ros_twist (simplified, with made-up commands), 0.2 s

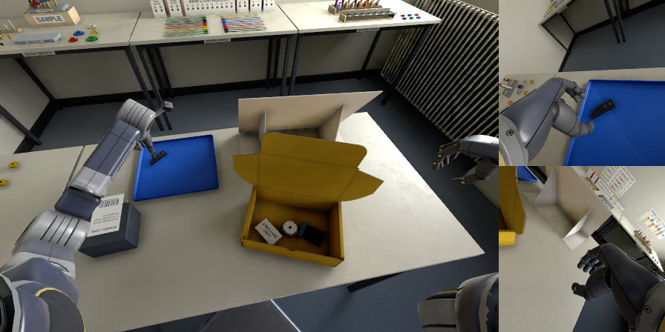R 410 -477 1051, 8 4 -100, 90 42 9, 32, tips 15 23 124, 21 70 125, 4 70 125, -12 71 122, -27 73 109. L 603 357 921, 0 -1 -100, -61 -79 1, 51, tips 15 -13 124, 24 -80 126, 6 -80 125, -10 -40 66, -21 -39 59. Base. Head 0 52. Camera 108 0 1460, 62 0 -78, 0 -100 0

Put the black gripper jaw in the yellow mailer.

right_twist: {linear: {x: 0.000, y: 0.000, z: 0.000}, angular: {x: 0.00, y: 0.00, z: 0.00}}
right_gripper: {position: 0.031}
right_thumb: {thumb_x: 0.000, thumb_y: 0.000, thumb_z: 0.000}
right_index: {index_x: 0.000, index_y: 0.000, index_z: 0.000}
right_middle: {middle_x: 0.000, middle_y: 0.000, middle_z: 0.000}
right_ring: {ring_x: 0.000, ring_y: 0.000, ring_z: 0.000}
right_little: {little_x: 0.000, little_y: 0.000, little_z: 0.000}
left_twist: {linear: {x: 0.076, y: -0.054, z: -0.120}, angular: {x: 0.02, y: 0.00, z: -0.04}}
left_gripper: {position: 0.048}
left_thumb: {thumb_x: 0.000, thumb_y: 0.005, thumb_z: 0.000}
left_index: {index_x: 0.000, index_y: 0.012, index_z: 0.000}
left_middle: {middle_x: 0.000, middle_y: 0.012, middle_z: 0.000}
left_ring: {ring_x: 0.000, ring_y: 0.000, ring_z: 0.000}
left_little: {little_x: 0.000, little_y: 0.000, little_z: 0.000}
cmd_vel: {linear: {x: 0.000, y: 0.000}, angular: {z: 0.00}}
head: {pan: 0.00, tilt: 0.00}
